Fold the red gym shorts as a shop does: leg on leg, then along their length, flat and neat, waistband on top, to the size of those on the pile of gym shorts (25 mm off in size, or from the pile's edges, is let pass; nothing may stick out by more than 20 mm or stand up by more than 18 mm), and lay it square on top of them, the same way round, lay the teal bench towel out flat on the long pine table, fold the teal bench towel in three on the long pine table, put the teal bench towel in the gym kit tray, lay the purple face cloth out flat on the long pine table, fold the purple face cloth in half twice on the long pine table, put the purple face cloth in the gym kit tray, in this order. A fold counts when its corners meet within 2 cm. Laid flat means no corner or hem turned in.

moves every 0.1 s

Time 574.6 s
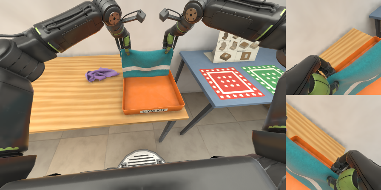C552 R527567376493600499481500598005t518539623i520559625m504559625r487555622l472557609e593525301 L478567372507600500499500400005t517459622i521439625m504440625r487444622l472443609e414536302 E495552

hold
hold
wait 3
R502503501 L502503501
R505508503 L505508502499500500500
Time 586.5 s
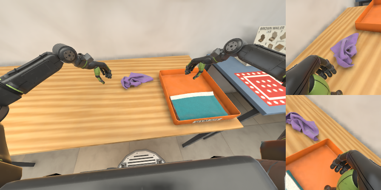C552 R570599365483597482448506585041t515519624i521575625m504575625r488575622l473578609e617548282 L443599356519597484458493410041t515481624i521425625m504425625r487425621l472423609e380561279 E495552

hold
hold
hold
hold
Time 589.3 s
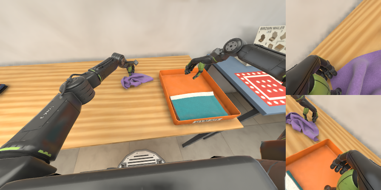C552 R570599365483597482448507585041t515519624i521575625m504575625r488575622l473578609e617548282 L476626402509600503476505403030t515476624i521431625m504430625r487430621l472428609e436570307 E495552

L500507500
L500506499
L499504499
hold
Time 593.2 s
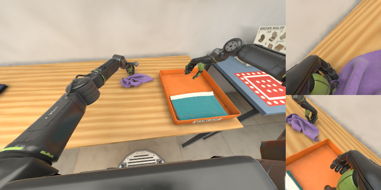C552 R570599366483597482448507585041t515519624i521575625m504575625r488575622l473578609e617548283 L476628403510599504476506403003t516459622i521442625m504440625r487446621l473444609e441570307 E495552

L498486495500500500500
L497477494502500500500m500505499l500501500
L497471493503499499500i500511496
L497470491503498499500t501486495e475488499
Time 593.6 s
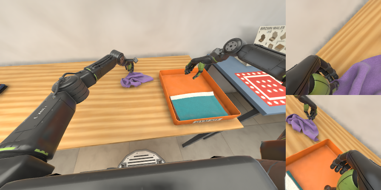C552 R570599365483597482448507585041t515519624i521575625m504575625r488575622l473578609e618547282 L476619401510599507477509403001t516459622i521442625m504443625r487447621l473445609e431568306 E495552

L497472490503498499500m501504498r500501500e477486499
L497475489502498499500l500501500
L497480489501499499500
L497487493t501486494
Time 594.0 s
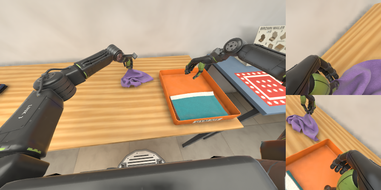C552 R570599365483597482448507585041t515519624i521575625m504575625r488575622l473578609e617547282 L475609397511599510479512403001t517458623i522442625m504443625r487448621l473446609e421563305 E495552

hold
hold
hold
hold
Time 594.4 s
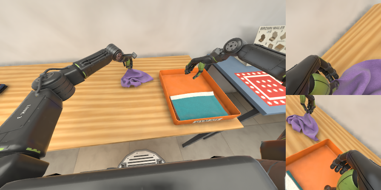C552 R570599365483597482448507585041t515519624i521575625m504575625r488575622l473578609e617547282 L475609397511599509479512403001t517458623i522442625m504443625r487448621l473446609e420562305 E495552

R496496498500500501500 L499491496502499500500
R494494498500501503500t500499500m500501500r500501500l500501500 L498483493
R492492498500501504500 L496478492503498499500
R491493498501501504500i500501500 L496476491503498499500
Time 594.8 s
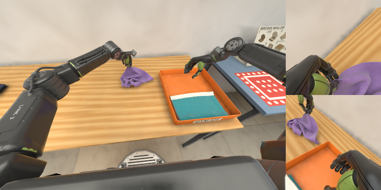C552 R567597365478596482449504586042t515518624i521575625m504576625r487576622l473578609e618547282 L474603395511598513482515403001t517458622i522442625m504443625r487448621l473446609e416560304 E495552

R490492499501502505500 L496474490503498500500
R489492498500502506500 L495472489502498500500
R488492498500502506500 L495471489503497499500
R487492498500502505500t500499500m500501500r500501500l500501500 L495470488503497499500
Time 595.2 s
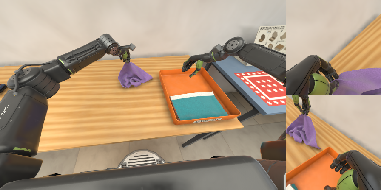C552 R563594365470594483451500587043t515518624i521576625m504576625r487576622l473578609e618548281 L472591391511598518486519403001t516458622i522442625m505443625r487448621l473446609e411556302 E495552

R485491498500502506500 L494468487503498499500e487484495
R484491497500502506500i500501500 L493468486504498499500
R484492497500503506500 L492468485504498500500
R483492498500503507500 L491467485504498500500
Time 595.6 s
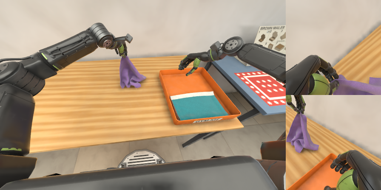C552 R556591364461591484455496589044t515517624i521577625m504577625r487577622l473579609e618548281 L470577385511596524489525404001t516458622i522441625m505443625r487448621l473446609e404550300 E495552

R483492498500503507500 L490467485504498500500
R482492498500502506500 L490467484504498499500
R482493498501502506500e499497501 L490468483504498499500
R482494497501503506500t500499500m500501500r500501500l500501500 L491468484504498499500
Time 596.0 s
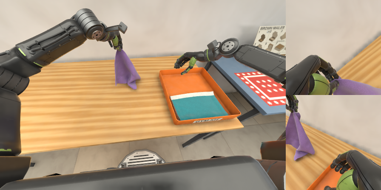C552 R548588364452587486459491591045t515517624i521577625m504577625r487577622l473579609e618548281 L466564379511595530492531405001t516458622i522441626m504443625r487448621l473446609e399545296 E495552

R482493497501503506500 L492468484504498500500
R483494497500502506500 L492468484504498500500e490485491
R483495497500502506500 L493469485505498500500
R483496496501502506500 L493470485505498500500m500505498
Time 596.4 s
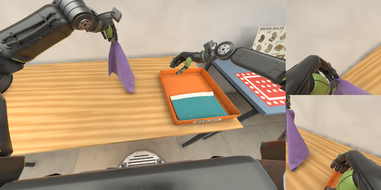C552 R541587363444582488463488592046t514517624i521577625m504578625r487578622l473580609e618548282 L463551373510592537495538408001t516458622i522441626m504443625r487448621l473446609e395540292 E495552

R483496496501501505500 L494473485504498500500
R484495496501501505500i500501500 L494474486504498499500
R485496497500502505500 L495475487504499499500
R487497497500502504500 L495477488504499500500
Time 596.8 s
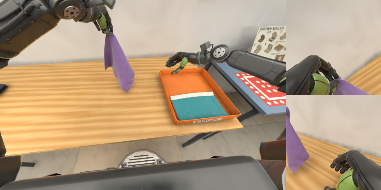C552 R534585362438578490466485593046t514517624i521577625m504578625r487578622l473580609e618549282 L461540368510590543497543410001t516458622i522441626m504443625r487448621l473446609e392536290 E495552

R488498497501501503500 L496479489504499500500
R490498497501501503500 L497482491503499500500
R493498497 L498489494502499500500
hold
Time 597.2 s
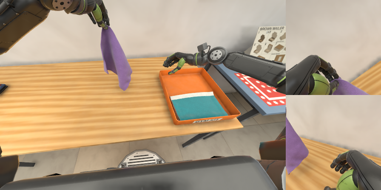C552 R531585361435576491468483593046t514516624i521578625m504578625r487578622l473580609e618549283 L460535366509588547499547412001t516458622i522441626m504443625r487448621l473446609e391534288 E495552

L499499499
hold
R500499499
hold
